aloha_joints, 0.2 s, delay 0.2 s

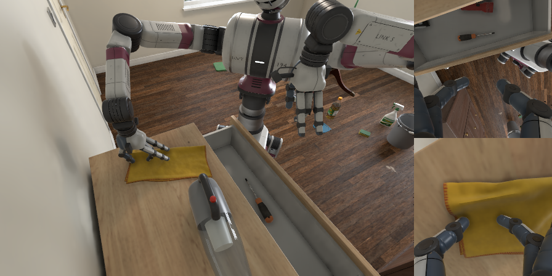R joints 116 45 48 84 -67 -69 -87, 579 -343 202, -2 3 -100, -42 91 4, 40, tips 0 -30 145, 23 103 129, 0 28 147, -23 103 129. L joints 123 36 90 106 -61 -100 97, 436 135 445, 0 0 -100, -91 -42 0, 40, tips 0 30 145, 23 -101 131, 0 -28 146, -23 -101 131. Torso joints 242. Camera 962 45 826, -65 -21 -73, -31 95 0
[2.149, 0.636, 1.575, 1.847, -1.068, -1.753, 1.688, 0.32, 0.000, 0.030, 0.145, 0.023, -0.101, 0.131, 0.000, -0.028, 0.146, -0.023, -0.101, 0.131, 2.028, 0.787, 0.841, 1.458, -1.172, -1.196, -1.525, 0.32, 0.000, -0.030, 0.145, 0.023, 0.103, 0.129, 0.000, 0.028, 0.147, -0.023, 0.103, 0.129, 0.242]

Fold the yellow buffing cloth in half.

[2.149, 0.635, 1.575, 1.846, -1.068, -1.753, 1.688, 0.32, 0.000, 0.030, 0.144, 0.023, -0.103, 0.129, 0.000, -0.029, 0.146, -0.023, -0.103, 0.129, 2.044, 0.813, 0.826, 1.498, -1.186, -1.186, -1.513, 0.32, 0.000, -0.030, 0.145, 0.023, 0.102, 0.130, 0.000, 0.028, 0.147, -0.023, 0.102, 0.130, 0.242]
